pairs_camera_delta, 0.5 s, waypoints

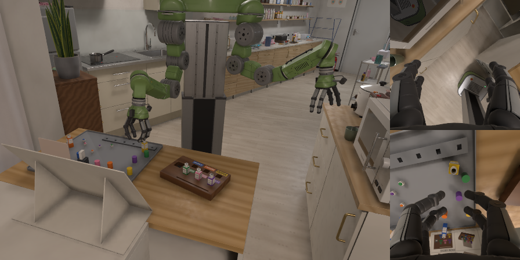R -263 32 1203, -11 95 29, 89 22 -39, 36, tips 19 -26 146, 18 26 146, -18 26 147, -18 -25 146. L 606 -109 1234, 13 94 30, -85 26 -46, 126, tips 18 74 147, 18 -74 147, -18 -74 147, -18 74 147. Base. Camera 672, 4 -90 -43

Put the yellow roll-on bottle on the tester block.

R: position x=+8 y=-1 z=-3 rotation rx=+0.1 ry=-0.2 rz=+0.4 grip=+1 thumb thumb_x=+0 thumb_y=+0 thumb_z=+0 index index_x=+0 index_y=+0 index_z=+0 middle middle_x=+0 middle_y=+0 middle_z=+0 ring ring_x=+0 ring_y=+0 ring_z=+0 | L: position x=+8 y=+6 z=+0 rotation rx=+0.2 ry=-0.2 rz=+0.4 | base forward=+22 left=+59 turn_left=-7.7
